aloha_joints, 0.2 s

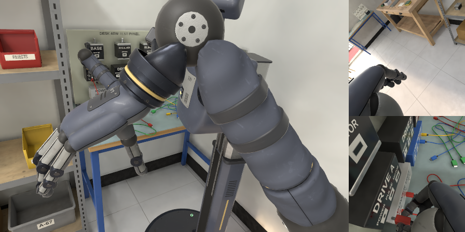R joints 44 13 33 80 -53 -104 126, 499 -625 202, 42 -52 -74, -91 -27 -32, 3, tips 16 33 124, 16 57 126, 7 45 64, -10 43 57, -22 41 52. L joints 4 83 44 112 88 -102 17, 389 470 442, 0 0 -100, -100 0 0, 96, tips 15 12 123, 21 -106 124, 4 -106 125, -13 -107 122, -28 -104 102. Torso joints 755. Base. Camera 360 731 666, -24 -86 -46, -97 22 9
[0.062, 1.441, 0.770, 1.950, 1.537, -1.780, 0.294, 1.00, 0.015, 0.012, 0.123, 0.021, -0.106, 0.124, 0.004, -0.106, 0.125, -0.013, -0.107, 0.122, -0.028, -0.104, 0.102, 0.775, 0.222, 0.570, 1.398, -0.928, -1.813, 2.194, 0.03, 0.016, 0.033, 0.124, 0.016, 0.057, 0.126, 0.007, 0.045, 0.064, -0.010, 0.043, 0.057, -0.022, 0.041, 0.052, 0.755, 0.000, 0.000, 0.000]

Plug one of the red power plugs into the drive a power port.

[0.062, 1.440, 0.771, 1.951, 1.536, -1.781, 0.294, 1.00, 0.015, 0.012, 0.123, 0.021, -0.106, 0.124, 0.004, -0.106, 0.125, -0.013, -0.107, 0.122, -0.028, -0.104, 0.102, 0.788, 0.215, 0.588, 1.382, -0.949, -1.797, 2.193, 0.00, 0.017, 0.039, 0.122, 0.017, 0.051, 0.124, 0.007, 0.044, 0.065, -0.010, 0.043, 0.058, -0.022, 0.041, 0.053, 0.756, 0.000, 0.000, 0.000]
